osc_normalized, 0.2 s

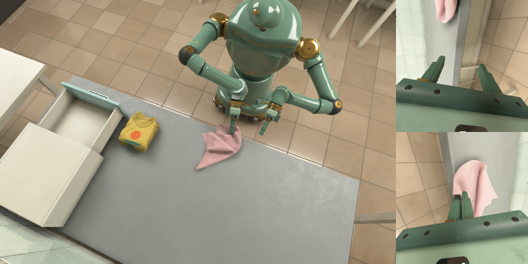R 676 29 19, 76 17 -63, 63 10 77, 3. L 626 174 9, 87 -10 -48, -47 9 -88, 70. Base. Camera 1147 67 1060, -35 -17 -92, -39 92 -2

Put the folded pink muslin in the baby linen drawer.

[0.013, -0.042, 0.004, -0.001, -0.003, 0.019, 1.00, 0.000, 0.000, 0.000, 0.000, 0.000, 0.000, -0.27, 0.000, 0.000, 0.000]
